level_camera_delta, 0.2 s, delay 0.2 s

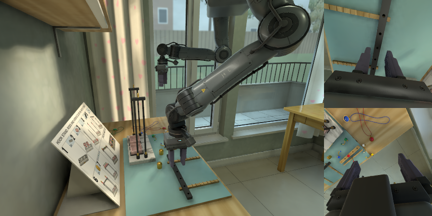R 5 165 1078, 0 100 0, 24 0 97, 94. L 52 396 555, 0 100 0, -97 0 -24, 36. Base. Camera 472, -1 30 96, 100 2 0

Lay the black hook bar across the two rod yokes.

R500500500 L501525502500500500500 B500500500
